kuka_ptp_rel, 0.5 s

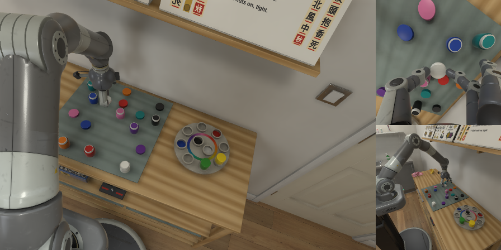R joints -23 47 -7 88 -7 53 -26, 649 190 86, 0 0 -100, 91 42 0, 36, tips 0 -32 176, 30 103 173, 0 28 178, -30 97 175. Torso joints 805. Base. Camera 85 -201 926, 57 1 -82, 29 -94 19

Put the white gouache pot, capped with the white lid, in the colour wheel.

PTP_REL {A1 5.37, A2 -8.20, A3 3.77, A4 15.09, A5 -1.13, A6 -8.61, A7 -14.06}
GRIP(21.8)
SET_index({index_x 0.0, index_y -3.0, index_z 1.4})
SET_ring({ring_x 0.0, ring_y -1.0, ring_z 0.8})
SET_torso({t1 -0.8})
